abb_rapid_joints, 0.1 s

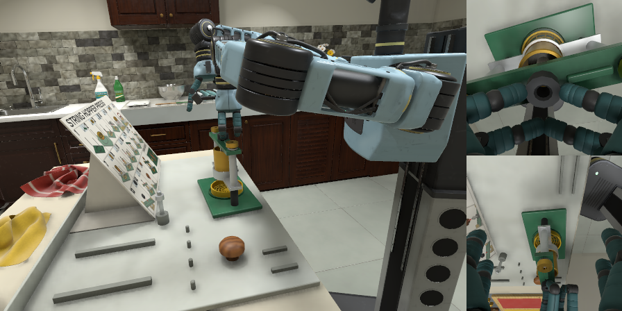R joints 114 22 -100 67 -55 93 23, 527 -71 241, -10 24 -97, -92 -38 0, 112, tips 18 -66 131, 19 66 131, -19 66 131, -19 -66 131. L joints 103 32 -87 103 -78 97 -6, 436 83 174, 0 0 -100, 21 -98 0, 25, tips 19 19 109, 19 -21 108, -19 -6 108, -19 6 107. Torso joints 657. Base. Camera 295 754 377, 19 -92 -34, -98 -18 -4
T_ROB_R: MoveAbsJ [114.3,22.2,-99.7,66.8,-55.4,92.6,23.1], vmax, fine, tool0;
T_ROB_R: g_MoveTo 111.7;
T_ROB_R: Set_thumb [18.1,-66.3,131.1];
T_ROB_R: Set_index [18.6,65.9,131.0];
T_ROB_R: Set_middle [-18.6,66.0,130.9];
T_ROB_R: Set_ring [-18.6,-66.0,130.8];
T_ROB_L: MoveAbsJ [102.6,32.4,-86.7,102.7,-77.6,97.4,-6.2], vmax, fine, tool0;
T_ROB_L: g_MoveTo 24.6;
T_ROB_L: Set_thumb [18.6,19.4,108.8];
T_ROB_L: Set_index [18.6,-21.5,108.3];
T_ROB_L: Set_middle [-18.6,-6.1,107.6];
T_ROB_L: Set_ring [-18.6,5.9,107.4];
Set_torso [657.5];
Set_base [0.0,0.0,0.0];

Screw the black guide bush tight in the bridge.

T_ROB_R: Set_thumb [18.1,-66.2,131.1];
T_ROB_R: Set_index [18.6,65.8,131.0];
T_ROB_R: Set_middle [-18.6,65.6,131.0];
T_ROB_R: Set_ring [-18.6,-65.6,130.9];
T_ROB_L: MoveAbsJ [102.1,33.1,-86.0,103.1,-77.8,98.1,-18.4], vmax, fine, tool0;
T_ROB_L: g_MoveTo 9.7;
T_ROB_L: Set_thumb [18.6,15.8,106.8];
T_ROB_L: Set_index [18.6,-14.0,103.8];
T_ROB_L: Set_middle [-18.6,-2.2,104.8];
T_ROB_L: Set_ring [-18.6,2.0,104.6];
Set_base [-0.1,0.0,0.0];
